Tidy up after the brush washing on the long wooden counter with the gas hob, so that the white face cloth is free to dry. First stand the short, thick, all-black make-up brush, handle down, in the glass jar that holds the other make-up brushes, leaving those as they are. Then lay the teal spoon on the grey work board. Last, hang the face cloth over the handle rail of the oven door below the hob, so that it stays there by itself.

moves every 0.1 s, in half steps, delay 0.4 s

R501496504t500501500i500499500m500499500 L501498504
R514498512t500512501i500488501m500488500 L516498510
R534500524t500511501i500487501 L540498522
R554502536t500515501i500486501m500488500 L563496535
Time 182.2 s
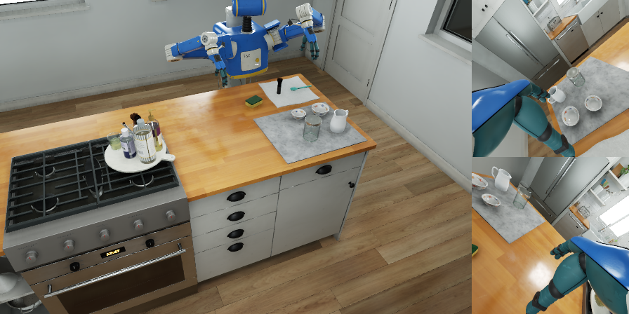C541 R482746693500600500545500411096t515488623i521606624m504606625e409737755 L603719717500600500455500589096t515512623i521394624m504394625e630710803

R562500543t500512500i500488500m500488500e512464499 L572496540
R563498545t500512500i500490500m500488500e523508461 L572498540
R573502547t500504500i500498500m500498500 L578498541
R584506551t501515499i500491499m500495499 L587498543
R593508560t500504500i500497500m500498500 L600498549
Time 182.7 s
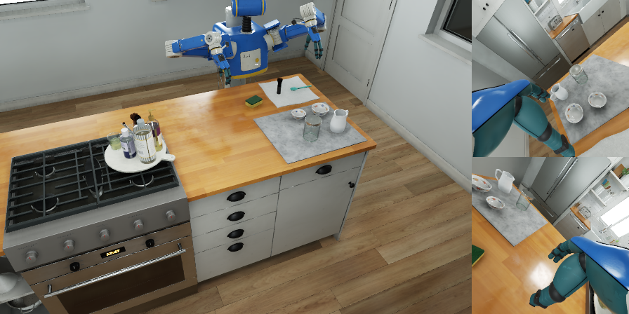C541 R490747698500600500545500411072t515504625i521589626m504592625e411729757 L613719722500600500455500589096t515512623i521394624m504394625e635712809

R600506566t501515498i500489499m500493499 L609498557e533514565
R600504566t499495500i500503500m500498500 L610498559e527512560
R602504568e596490432 L610498559e523512558
R599504565e594466449 L592498550
R598504563i500502500e592450461 L571496538
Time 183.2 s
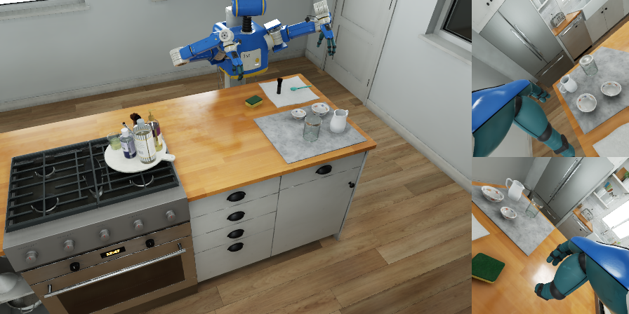C541 R510749711500600500545500411049t516517624i521579625m504583625e424738738 L634719732500600500455500589096t515512623i521394624m504394625e643716822

R596506564t500499500e601450467 L543496525
R595506565e601448474 L520496512
R595506563e604444484
R595506563500502497500e608446492
R595510563e610450500
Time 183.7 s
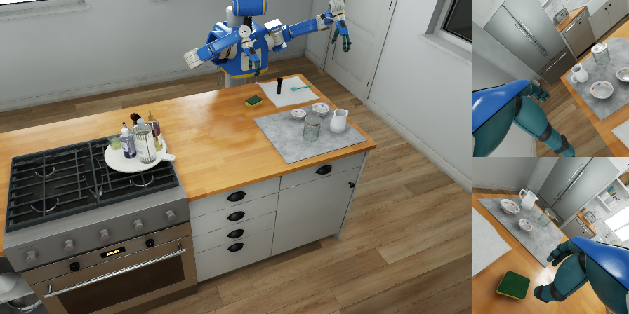C541 R532751725499600500545500411055t515512624i521582625m504582625e442733727 L654719743500600500455500589096t515512623i521394624m504394625e647718832

R595514563e612456506
R590528559e610474508
R584546556e608498504
R566554545e589514504
R549552533
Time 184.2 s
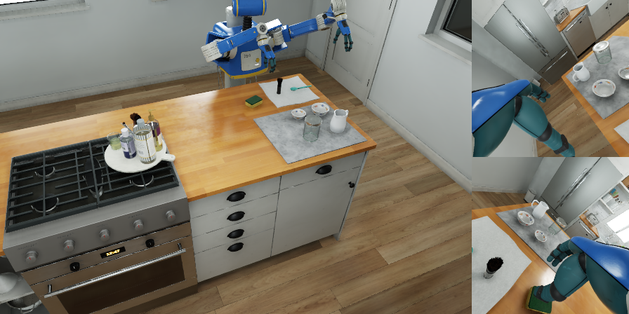C541 R555753740500600500544500410055t515512624i521582625m504582625e468720723 L655719743500600500455500589096t515512623i521394624m504394625e647718833

R526536520
hold
R498502504
hold
hold
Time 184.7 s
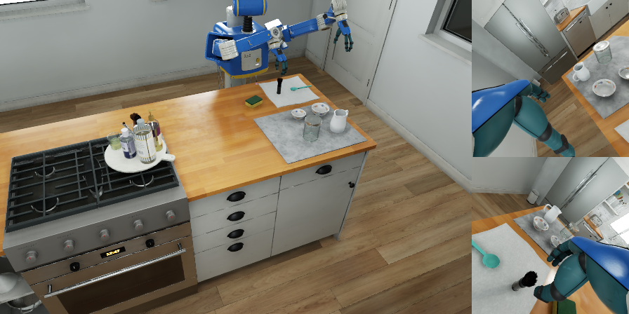C541 R573765751500600500544500410055t515512624i521582625m504582625e493719725 L656719743500600500455500589096t515512623i521394624m504394625e647718833

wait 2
R496496501 L497496502
L494494502
hold
R496496501
hold
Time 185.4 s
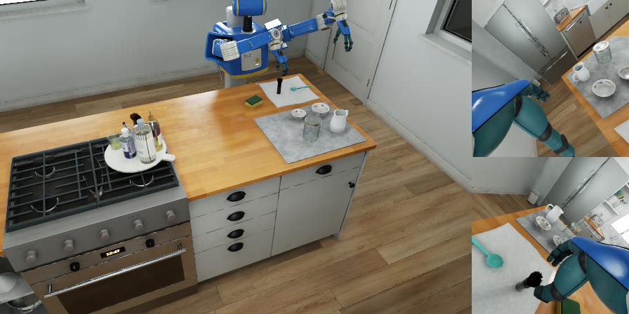C541 R573766751500600500544500410055t515512624i521582625m504582625e494719725 L656719743500600500455500589096t515512623i521394624m504394625e647718833

hold
R497518500t500501500
R496540498t501508500i500495500m500498500
R496558498t500503500i500497500m500497500
R498558497t501510499i500494500m500497500
R498552497t500498500i500500501
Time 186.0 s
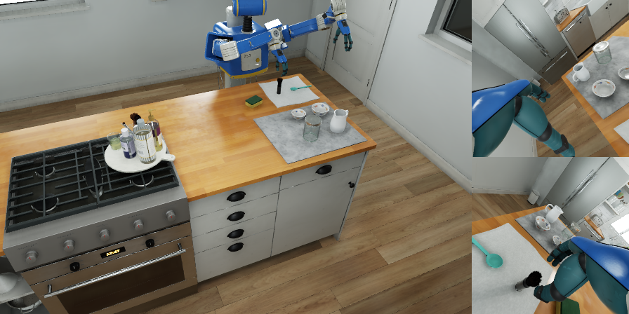C541 R573766751500600500544500410055t515512624i521582625m504582625e493719724 L655719743500600500455500589096t515512623i521394624m504394625e647718833

R497542500i500501500
R496524501
hold
hold
hold
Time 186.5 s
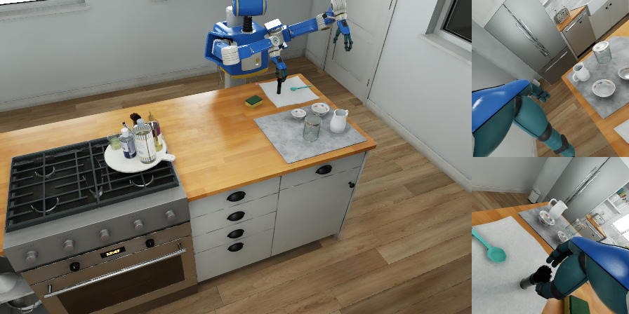C541 R573779750500600500544500410045t515518624i521578626m504579625e495727722 L655719743500600500455500589096t515512623i521394624m504394625e647718833

Rt500512500i500488500m500489500
hold
Rt500512500i500488500m500489500
Rt500510500i500492500m500490500
Rt500502500m500496500
Rt500497500i500499500m500495500
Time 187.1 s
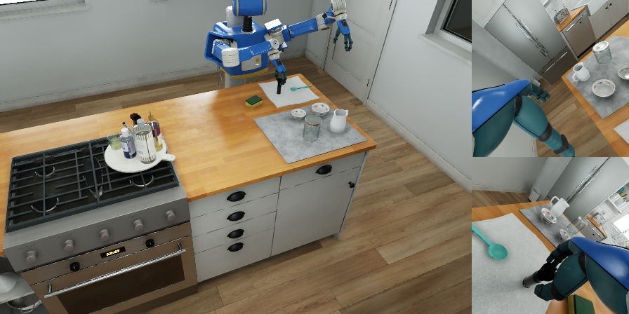C541 R573781750500600500544500410040t515519624i521574625m504574625e495727722 L655719743500600500455500589096t515512623i521394624m504394625e647718833

Rt500502499i500497499m500501500
Rt501508498i500496498m500499499
Rt501512497i500495498
Rt501509498i500496499
Rt500505499
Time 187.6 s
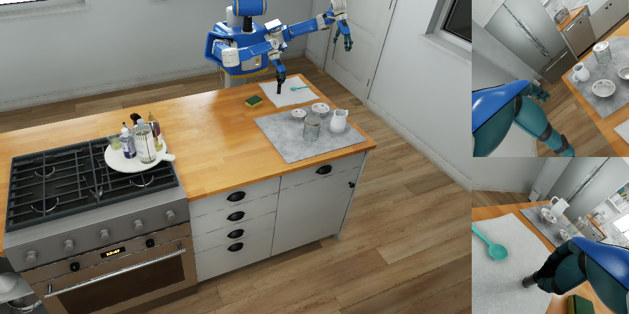C541 R573781750500600500544500410024t515526625i521566626m504564625e495727722 L655719743500600500455500589096t515512623i521394624m504394625e647718833

hold
R498484501i499495499
R498460501
R502438493
R508428478e490466510
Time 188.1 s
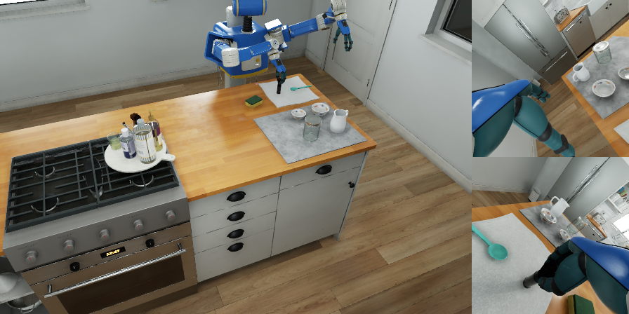C541 R573781750500600500544500410022t515528624i522566625m504564625e495727722 L655719743500600500455500589096t515512623i521394624m504394625e647718833

R521438453e488474507
R533456428
R540472412
R544478407498500501500
R538482419
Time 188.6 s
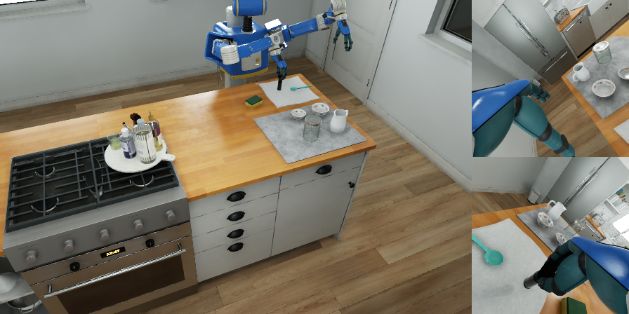C541 R574772749500600500544500410022t515528624i521565625m504564625e493723723 L655719743500600500455500589096t515512623i521394624m504394625e647718833

R529486439t501507499i500495499m500498500
R516490462i500494499
R506494482
R499496496t501508498i499493498m500497499
hold
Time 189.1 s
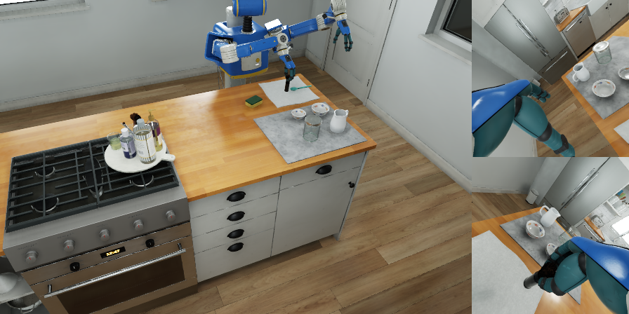C541 R584764729499600500544501410022t515528624i521565625m504564625e494723723 L655719743500600500455500589096t515512623i521394624m504394625e647718833

hold
hold
B500499500
B499491498
B498476495
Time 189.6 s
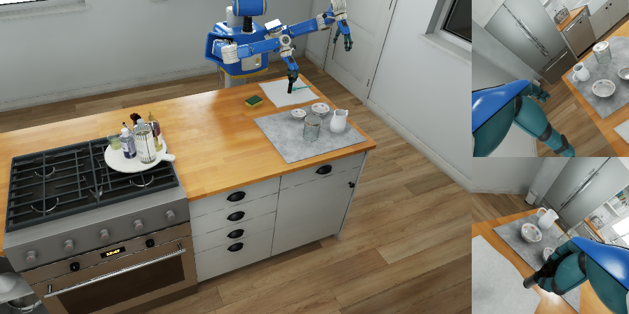C541 R586764724499600500544500410021t515528624i521565625m504564625e494723723 L655719743500600500455500589096t515512623i521394624m504394625e647718833

B496460493
B495449491
B494445489
B494448489
B495458491
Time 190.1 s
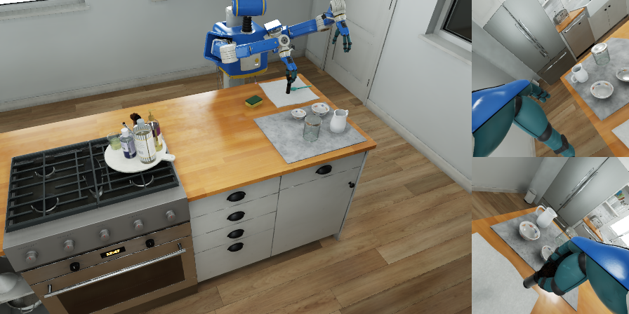C541 R580764721498600499543500410021t515528624i521565625m504563625e484723720 L649720740499600500456499590096t515512623i521394624m504394625e639718828

L517502512 B497473494
B499488497
B500492499
B500484499
B499470498
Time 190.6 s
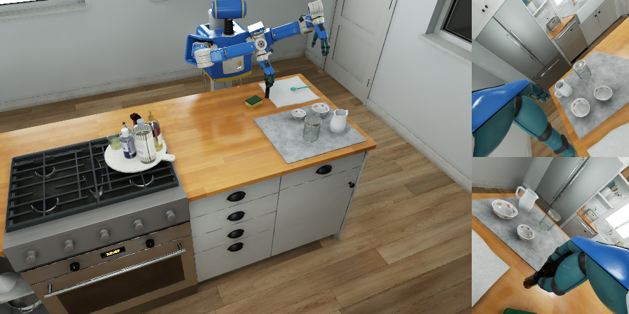C541 R549763709501600500540500409021t515528624i521565625m504563625e461723714 L618717725501600501459500591096t515512623i521394624m504394625e619718817

B499458497
B498448496
B498440496
B497434496
B498432495
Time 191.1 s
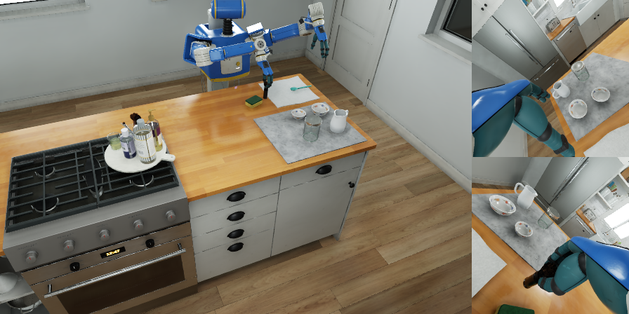C541 R543764707498600499540500408021t515528624i521565625m504563625e448723709 L614720723498600500459499591096t515512623i521394624m504394625e606718811

B497430495
B497430495
B497432495
B498437495
B498442495
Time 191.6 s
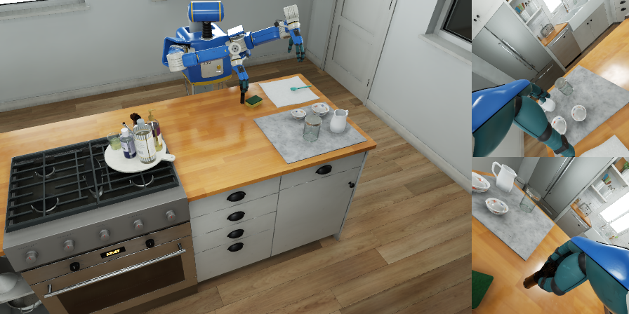C541 R510764693500600500538500408021t515528624i521565625m504563625e421723700 L580718708500600500461500592096t515512623i521394624m504394625e582718799

B498450496
B498460497
B499471498
B500483499
hold
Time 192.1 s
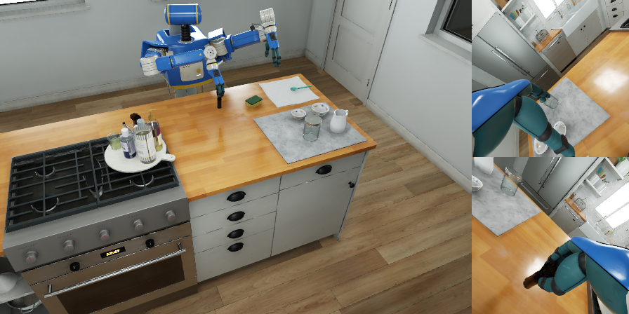C541 R477764681500600500537500407021t515528624i521565625m504563625e389723689 L548718694500600501462500593096t515512623i521394624m504394625e550718786

hold
hold
hold
hold
hold
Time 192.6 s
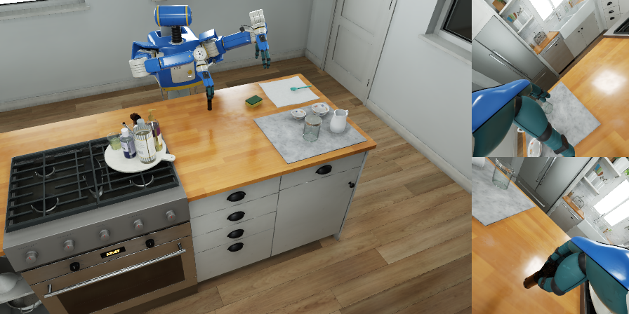C541 R467764677500600500536500407021t515528624i521565625m504563625e377723684 L537718690500600501463500593096t515512623i521394624m504394625e538718781

Rt500509498i500494499
hold
hold
hold
hold
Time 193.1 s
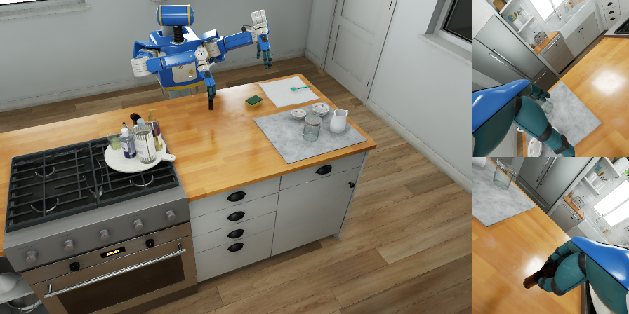C541 R468764677499600500536500407021t515528624i521565625m504563625e376723684 L538719690500600500463500593096t515512623i521394624m504394625e538718780

R477484487i500493498
R455472472
R429456454
R417450446
R409442439
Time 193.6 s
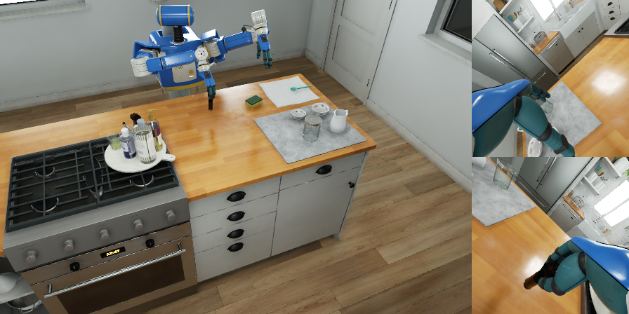C541 R468764677499600500536500407021t515528624i521565626m504564625e376723684 L538719690500600500463500593096t515512623i521394624m504394625e538718780

R409442439
R409442439e423488515
R410442441e430488517
R409442439e434490519
R410442441e441494519
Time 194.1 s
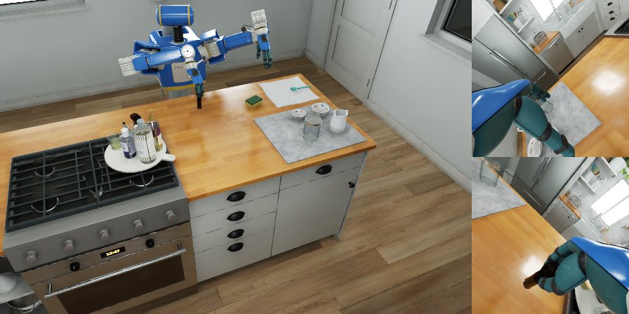C541 R449752664500600500536500407021t514528624i522564626m504563625e357722685 L538719690500600500463500593096t515512623i521394624m504394625e538718780

R408442438500500500500
R409442439
R409444439
R409444439
R409448439
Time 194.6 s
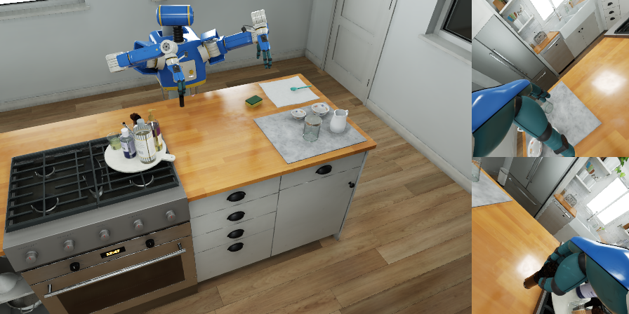C541 R427738649500600500537500407021t514528624i522564626m504563625e341719689 L538719690500600500463500593096t515512623i521394624m504394625e538718780

R409452439
R405458437e481494512
R402466437e485494510
R398474435e488498507
R399482437t502509498e492502503
